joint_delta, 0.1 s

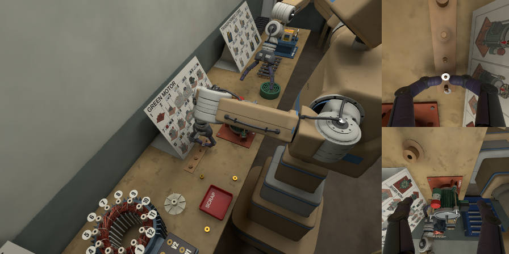R joints 111 56 -115 132 -44 8 -8, 312 -169 181, 5 54 -84, -100 9 0, 126, tips 0 -75 146, 0 74 147. L joints 94 7 -129 76 -53 12 -19, 434 163 17, 0 0 -100, 100 0 0, 12, tips 0 15 128, 0 -14 129. Torso joints 540. Base. Camera 124 692 862, 38 -54 -76, -87 -48 -9

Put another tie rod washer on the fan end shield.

R500500500500500500500499t500500500i500499500 L497500499499502497500501t500501502i500498502 B500500500
